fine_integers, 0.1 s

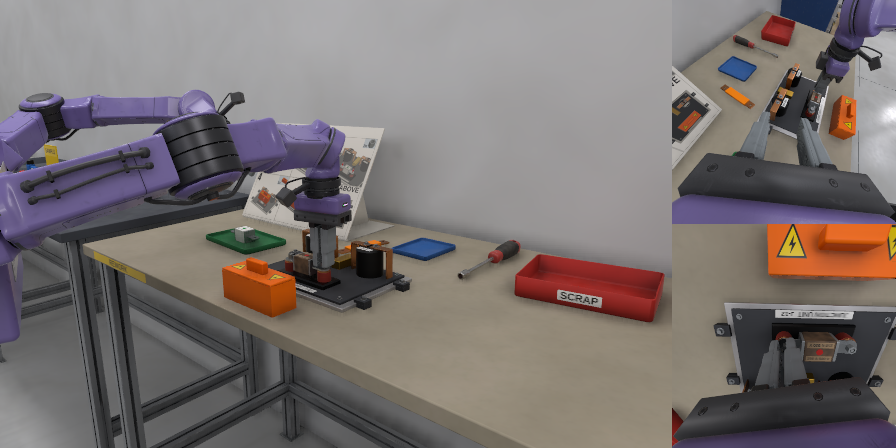R 618 -68 64, 0 0 -100, -50 87 0, 9. L 597 195 207, 44 -69 -58, -84 -54 1, 40. Base. Camera 187 -936 381, 45 86 -25, 88 -47 -2
61843,-6838,6444,8039,-30341,-29,916,59703,19469,20664,21505,-11746,11104,3953,0,0,0

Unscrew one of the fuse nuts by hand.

61947,-6850,6405,17018,-26367,-14,16,59732,19452,20634,21507,-11747,11099,3953,15,0,5
